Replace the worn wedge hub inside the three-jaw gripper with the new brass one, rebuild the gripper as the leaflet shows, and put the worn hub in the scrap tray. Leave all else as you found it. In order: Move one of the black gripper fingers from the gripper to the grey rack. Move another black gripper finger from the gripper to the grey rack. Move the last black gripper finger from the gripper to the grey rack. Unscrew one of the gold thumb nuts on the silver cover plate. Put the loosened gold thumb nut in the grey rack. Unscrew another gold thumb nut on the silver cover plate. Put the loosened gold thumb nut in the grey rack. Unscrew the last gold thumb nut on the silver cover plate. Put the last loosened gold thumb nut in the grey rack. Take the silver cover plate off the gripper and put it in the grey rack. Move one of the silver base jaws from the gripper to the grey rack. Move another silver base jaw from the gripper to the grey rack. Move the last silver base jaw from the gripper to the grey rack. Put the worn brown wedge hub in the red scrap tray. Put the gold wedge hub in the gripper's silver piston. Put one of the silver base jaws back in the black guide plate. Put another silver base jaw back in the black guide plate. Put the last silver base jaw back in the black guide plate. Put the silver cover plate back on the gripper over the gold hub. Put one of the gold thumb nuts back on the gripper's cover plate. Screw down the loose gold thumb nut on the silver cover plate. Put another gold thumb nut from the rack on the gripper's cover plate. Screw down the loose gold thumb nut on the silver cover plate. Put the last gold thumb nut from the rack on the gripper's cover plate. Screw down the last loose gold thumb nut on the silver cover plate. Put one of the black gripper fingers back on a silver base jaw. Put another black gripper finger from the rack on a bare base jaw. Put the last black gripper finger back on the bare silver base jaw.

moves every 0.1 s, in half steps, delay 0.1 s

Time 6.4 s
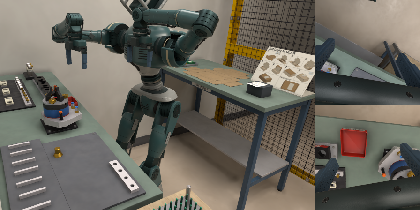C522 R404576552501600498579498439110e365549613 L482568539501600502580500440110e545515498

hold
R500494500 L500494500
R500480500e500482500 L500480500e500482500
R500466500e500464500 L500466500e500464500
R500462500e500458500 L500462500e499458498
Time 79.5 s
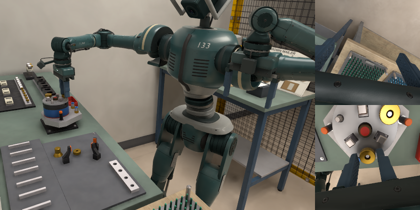C522 R404598509500600502442499582032e433547577 L566560414501600502578500437110e635531402

R501500502500610500500
R501500502500608500500
R500500500500608500500
R500500500500608500500
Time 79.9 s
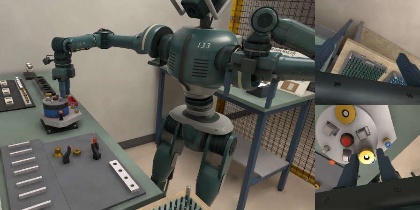C522 R405598509501600501521499598032e433547577 L566560414501600502578500437110e635531402

R500500500500608500500
R500500500500608500500
R500500500500608500500
R500500500500602500500
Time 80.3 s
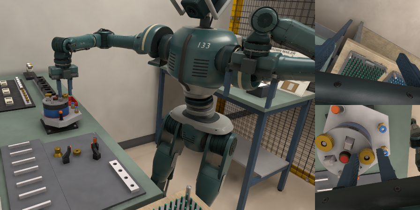C522 R406598507501600500586499551032e433547577 L566560414501600502578500437110e635531402

R500500500500564500500
hold
hold
hold
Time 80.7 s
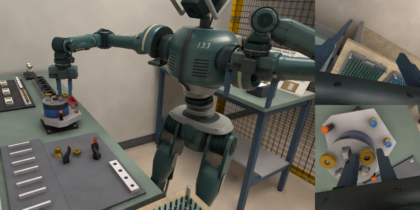C522 R405598506501600500599499515032e433547577 L566560414501600502578500437110e635531402

R499500498499484498468
R497500499500464500500
R497498499500434500500
R500498500500406500500
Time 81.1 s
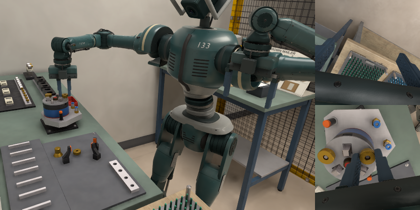C522 R405598507502600500594499534026e433547577 L566560414501600502578500437110e635531402

R500498500500394500500
R500498500500392500500
R500498500500390500500
R500498500500390500500
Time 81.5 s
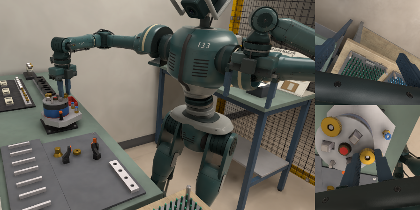C522 R405598508502600501541498591026e433548576 L566560414501600502578500437110e635531402

R500498500500392500500e498494501
R500498500500392500500
R500498500500392500500
R498498501500392500500
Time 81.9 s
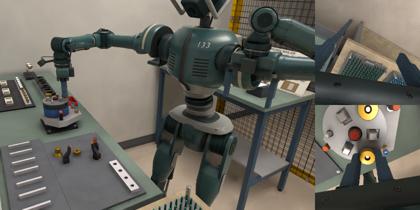C522 R404598509500600502461498592026e433547576 L566560414501600502578500437110e635531402

R500498500500392500500
R500498500500390500500
R500498500500392500500
R500498500500392500500
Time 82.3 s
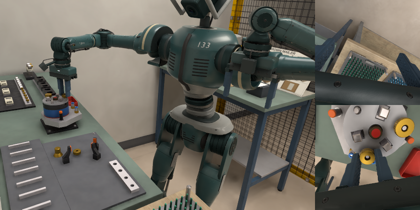C522 R403598509499600501406498533026e433547576 L566560414501600502578500437110e635531402

R500500500500392500500
R500500500500390500500
R500500500500390500500
R498500501500390500500
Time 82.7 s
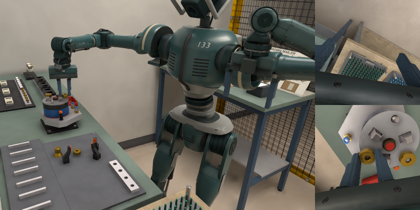C522 R402598508498600500412498453026e433547576 L566560414501600502578500437110e635531402

R498500501500392500500
R498500501500392500500
R498500501500392500500
R498500501500390500500
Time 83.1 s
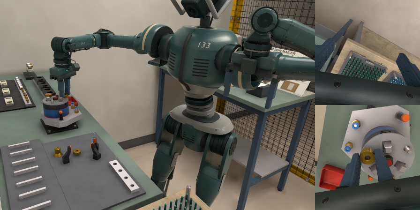C522 R402598506499600499475498403026e433547576 L566560414501600502578500437110e635531402

R500500500500392500500
R500498500500392500500
R500498500500390500500
R498498501500398500500
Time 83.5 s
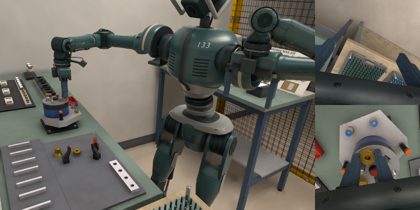C522 R403598505500600498554498416026e433547576 L566560414501600502578500437110e635531402

R498498501500438500500
R498498501500478500500
hold
hold
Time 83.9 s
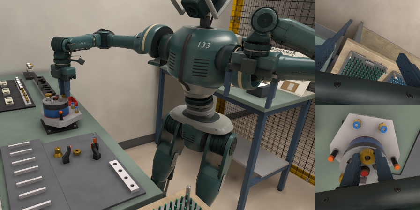C522 R404598505501600498582498443026e433547577 L566560414501600502578500437110e635531402

R500498500500516500514
R500498500500538500507
R500500500500568500500
R500502500500594500500
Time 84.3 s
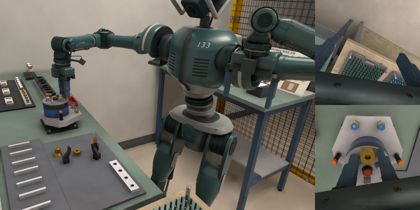C522 R404597505500600498569498428033e433547577 L566560414501600502578500437110e635531402

R502500499500606500500
R500500500500608500500
R500500500499608498500
R500500500499608498500
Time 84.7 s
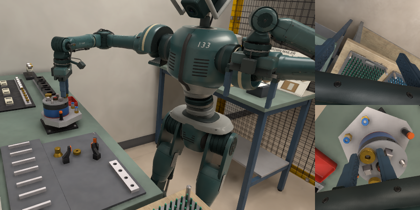C522 R402597506499600499496499400033e433547576 L566560414501600502578500437110e635531402

R500502500500608500500
R500502500500608500500
R502500499500608500500
R500500500500608500500
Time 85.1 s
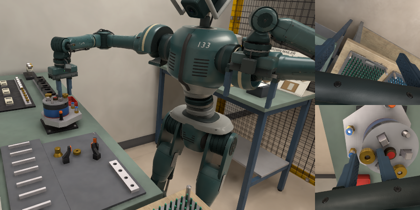C522 R402598507499600499424498435033e433548576 L566560414501600502578500437110e635531402

R500500500500608500500
R500500500500610500500
R500500500500608500500
R500500500500608500500
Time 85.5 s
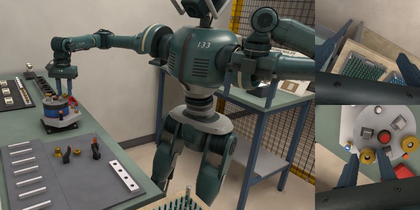C522 R402598509499600501401499512033e433548576 L566560414501600502578500437110e635531402

R500500500500608500500
R500500500500608500500
R500500500500608500500
R500500500500608500500
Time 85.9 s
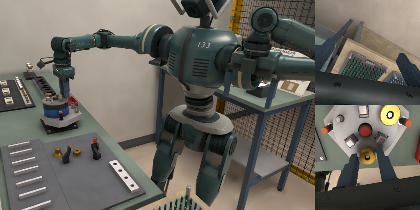C522 R404598509500600501441499581033e433548577 L566560414501600502578500437110e635531402

R500500500500610500500
R500500500500610500500
R500498500500608500500
R499498498502608499500
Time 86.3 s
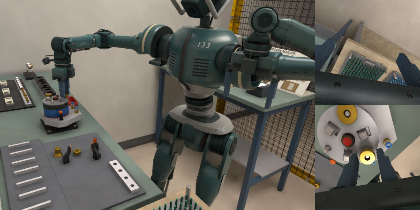C522 R405598508501600501520499598033e433548577 L566560414501600502578500437110e635531402

R499500498502608499500
R500500500500608500500
R501500502500608500500
R500500500500602500500
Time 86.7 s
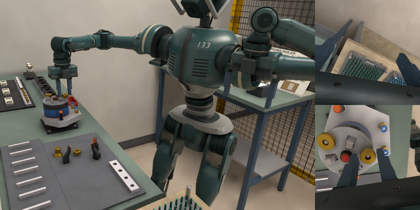C522 R405597507502600500585499552033e433548576 L566560414501600502578500437110e635531402

R501502497500564500500
hold
R500500500
hold
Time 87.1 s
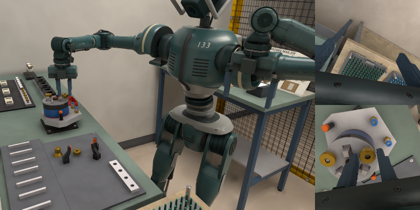C522 R405598506502600500599499516033e433548576 L566560414501600502578500437110e635531402

R501500502500498500468
R501500502500484500500
R501500502500466500500
R498498501500434500500
R498500501500406500500
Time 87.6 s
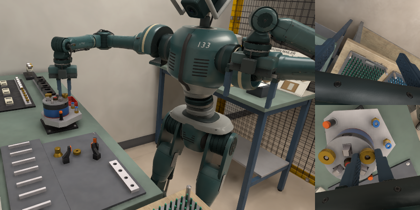C522 R405598506502600500596499529026e433548576 L566560414501600502578500437110e635531402

R498500501500394500500
R498500501500392500500
R499500503500392500500
R499500503500392500500
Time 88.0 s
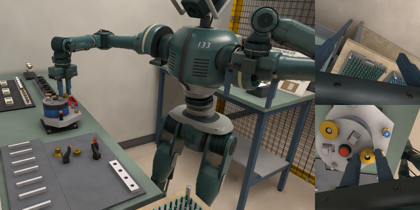C522 R406597508501600501550499587026e433548576 L566560414501600502578500437110e635531402

R499500503500392500500
R498500501500392500500
R500500500500392500500
R501500502500392500500
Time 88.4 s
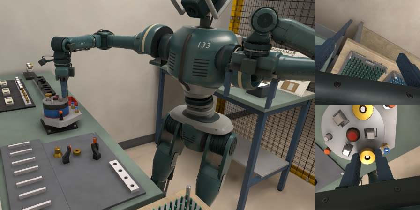C522 R405597509500600502470499595026e433548576 L566560414501600502578500437110e635531402

R501500502500392500500
R501500502500392500500
R501500502500390500500
R501500502500390500500
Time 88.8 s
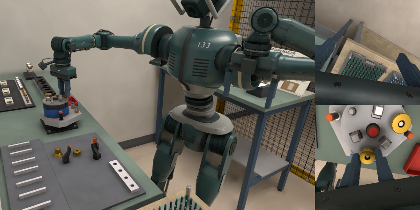C522 R403597509499600501410499543026e433548577 L566560414501600502578500437110e635531402

R501500502500390500500e498492501
R500500500500392500500
R500500500500392500500
R500500500500392500500
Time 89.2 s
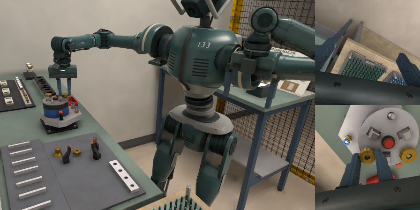C522 R402597508498600500407498462026e433547576 L566560414501600502578500437110e635531402

R500500500500392500500
R500500500500390500500
R501500502500392500500
R501500502500392500500
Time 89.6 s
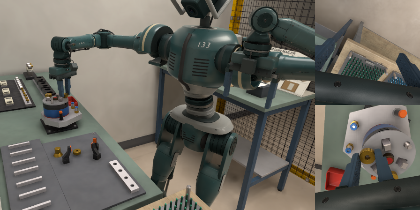C522 R402597506499600499465498406026e433548576 L566560414501600502578500437110e635531402

R501500502500392500500
R500500500500392500500
R500500500500392500500
R500500500500398500500
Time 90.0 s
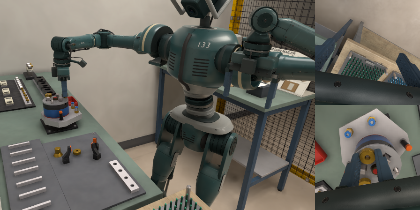C522 R403597505500600498545498411026e433548576 L566560414501600502578500437110e635531402

R501500502500436500500
R499500503500478500500
hold
hold
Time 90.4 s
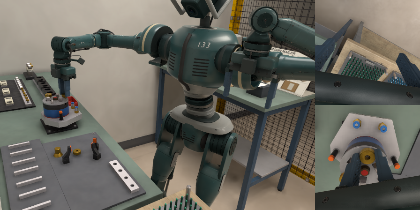C522 R404597505501600498582498443026e433548576 L566560414501600502578500437110e635531402

R500500500500516500515
R500500500500538500506
R500500500500568500500
R500500500500594500500
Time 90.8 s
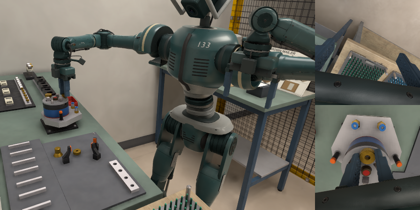C522 R404597505501600498574498432026e433548576 L566560414501600502578500437110e635531402

R500500500500606500500
R502500499500608500500
R502500499500608500500
R499500498500608500500
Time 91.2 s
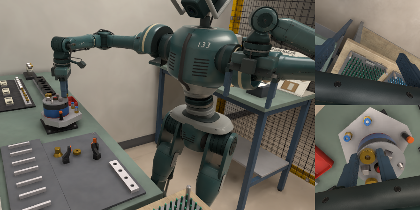C522 R402597506499600499506499400032e433548576 L566560414501600502578500437110e635531402

R499500498500608500500
R500500500500608500500
R499500503498608501500
R499500503498608501500
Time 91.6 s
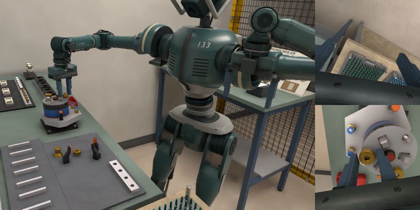C522 R402597507499600500431499428032e433548576 L566560414501600502578500437110e635531402

R500500500500608500500
R500502500500610500500
R500502500500610500500
R500500500500608500500
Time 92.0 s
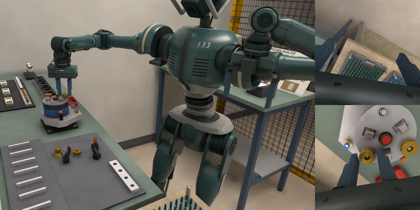C522 R402598509498600501400498502032e433548576 L566560414501600502578500437110e635531402

R501498497500608500500
R501498497500608500500
R500500500500610500500
R500500500500610500500
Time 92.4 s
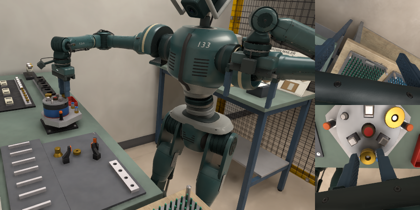C522 R404597509499600502433498575032e433548576 L566560414501600502578500437110e635531402

R500500500500608500500
R500500500500608500500
R500500500500608500500
R498500501500608500500
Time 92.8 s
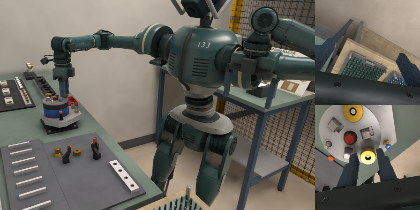C522 R405597508501600501510499599032e433548576 L566560414501600502578500437110e635531402

R500500500500610500500e498494501
R500500500500608500500
R500498500500608500500
R500500500500602500500
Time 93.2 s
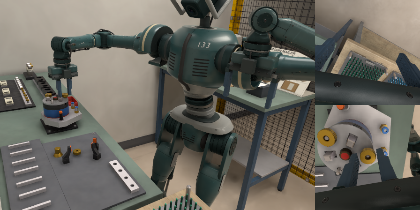C522 R405597507501600500580499560032e433548576 L566560414501600502578500437110e635531402

R500500500500564500500
hold
hold
hold
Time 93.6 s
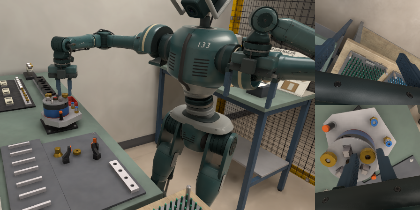C522 R405597506501600500599499515032e433548576 L566560414501600502578500437110e635531402

R500500500500484500468
R500500500500464500500
R500500500500434500500
R500500500500406500500
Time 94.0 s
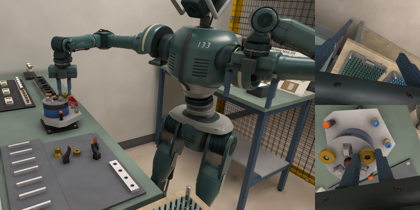C522 R405597506502600500596499528026e433548576 L566560414501600502578500437110e635531402

R500500500500394500500
R498500501500392500500
R498500501500390500500
R498500501500392500500
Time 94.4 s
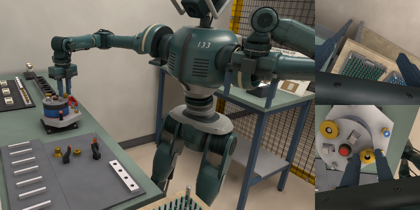C522 R406597508501600501550498587026e433548576 L566560414501600502578500437110e635531402

R500500500500392500500
R500500500500392500500
R500500500500390500500
R500500500500392500500
